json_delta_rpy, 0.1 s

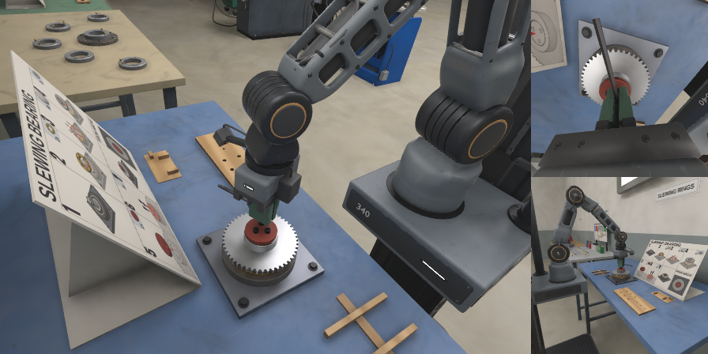R 427 -76 109, 1 -1 -100, -92 -39 0, 5. Base. Camera 652 214 482, -47 -61 -63, -83 55 8

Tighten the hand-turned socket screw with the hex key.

{"arm": {"position": {"x": -0.1, "y": 0.0, "z": 0.0}, "rotation": {"roll": -0.2, "pitch": -0.3, "yaw": -3.5}, "grip": 0.00}}
